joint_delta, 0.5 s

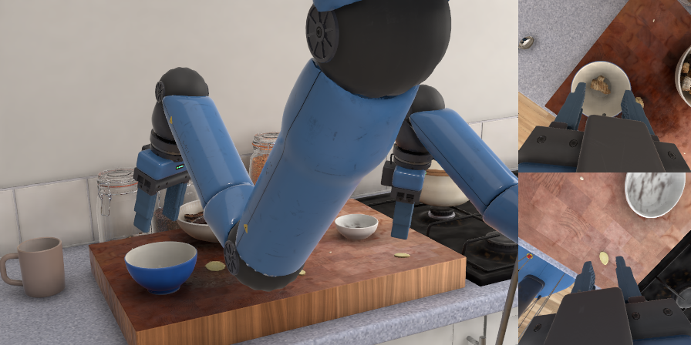R joints -7 23 100 1 -112 -42, 581 -148 119, 19 3 -98, 75 -65 12, 34. L joints 2 35 91 -10 -108 24, 661 271 184, 30 17 -94, 50 -87 0, 55. Torso joints 760. Camera -426 534 558, 89 -37 -27, -39 -92 -4

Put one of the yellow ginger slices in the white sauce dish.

R502528375495507495500
